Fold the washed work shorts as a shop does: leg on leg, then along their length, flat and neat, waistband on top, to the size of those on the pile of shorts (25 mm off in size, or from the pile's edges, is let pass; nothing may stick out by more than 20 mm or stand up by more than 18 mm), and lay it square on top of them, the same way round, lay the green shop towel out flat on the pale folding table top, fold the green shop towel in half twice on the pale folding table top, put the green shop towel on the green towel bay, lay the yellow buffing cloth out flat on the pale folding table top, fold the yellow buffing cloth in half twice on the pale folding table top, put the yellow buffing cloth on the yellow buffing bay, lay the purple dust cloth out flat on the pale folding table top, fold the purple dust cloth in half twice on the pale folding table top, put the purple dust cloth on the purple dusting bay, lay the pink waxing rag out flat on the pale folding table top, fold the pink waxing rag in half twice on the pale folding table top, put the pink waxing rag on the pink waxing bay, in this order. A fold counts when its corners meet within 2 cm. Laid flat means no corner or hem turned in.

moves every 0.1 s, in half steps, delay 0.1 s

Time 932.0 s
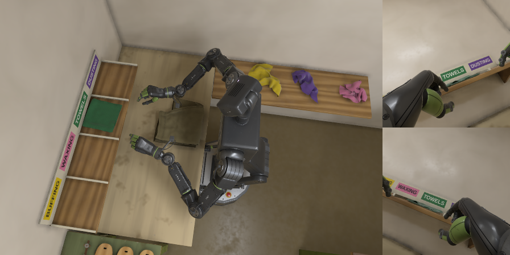C569 R441852421418549471447415507015t515526624i515569626m506544574r490540566l478539559e546845488 L434853369429549551552585492015t515475624i515432625m506457574r490459566l479461560e520869279

B496497486
B494496478
B492495471
B490493464
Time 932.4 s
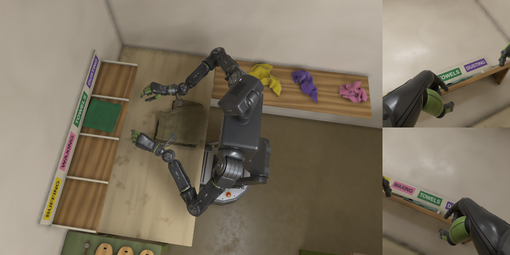C569 R446852428416549475448415510015t515526624i515569626m506544574r490540566l478539559e552845490 L436853376432549555552585489015t515475624i515432625m506457574r490459566l479461560e519869281

B488492458
B486491451
B484490444
B483489439
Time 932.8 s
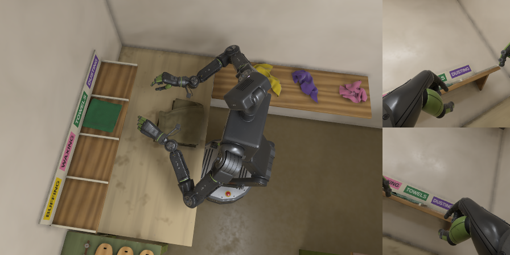C569 R462852447414549487450415517015t515526624i515569626m506544574r490540566l478539559e574845494 L445853397440549563550585482015t515475624i515432625m506457574r490459566l479461560e514869291

B481489435
B480488429
B479487426
B477486422
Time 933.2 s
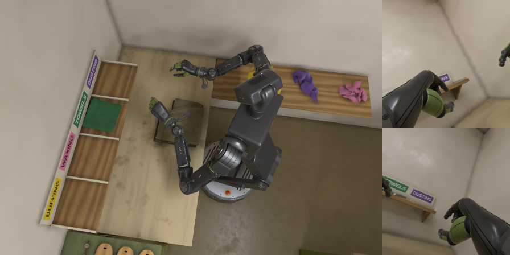C569 R489852471413549504454415527015t515526624i515569626m506544574r490540566l478539559e607845494 L462853426454549574546585473015t515475624i515432625m506457574r490459566l479461560e509869307

B476486420
B476486417
B476486416
B476486416
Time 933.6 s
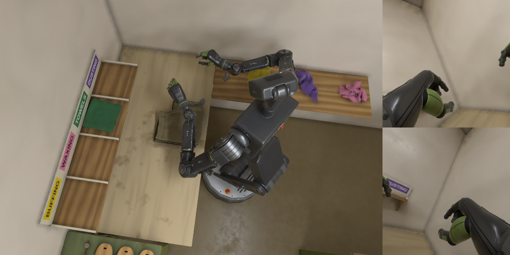C569 R534852494417549528463415538015t515526624i515569626m506544574r490540566l478539559e658845482 L496853458476549584536585461015t515475624i515432625m506457574r490459566l479461560e508869333

B476486417
B476486417
B477486418
B477486419
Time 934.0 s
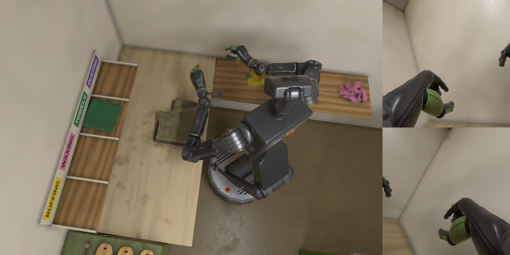C569 R577852503427549548474415546015t515526624i515569626m506544574r490540566l478539559e695845461 L532853478498549587525585453015t515475624i515432625m506457574r490459566l479461560e512869355

B478487424
B478487425
B480488429
B482489435
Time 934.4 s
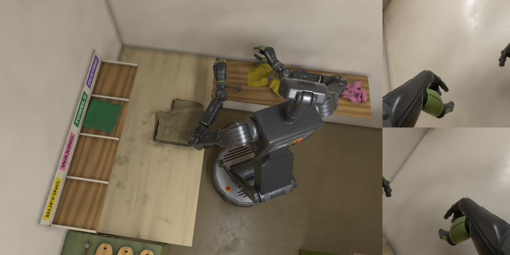C569 R618852502439549563485415551015t515526624i515569626m506544574r490540566l478539559e723845435 L568853488517549586514585449015t515475624i515432625m506457574r490459566l479461560e521869372

B483490440
B484490445
B486491451
B488492458
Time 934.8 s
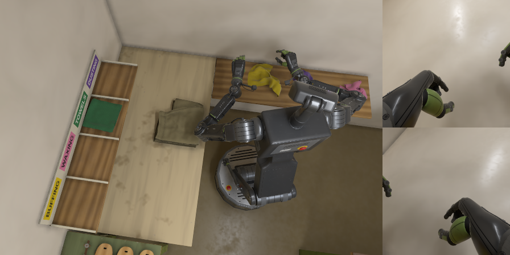C569 R644852497450549571493415553015t515526624i515569626m506544574r490540566l478539559e736845417 L592853490530549582507585447015t515475624i515432625m506457574r490459566l479461560e528869381

B490494465
B492495471
B494496479
B496497486
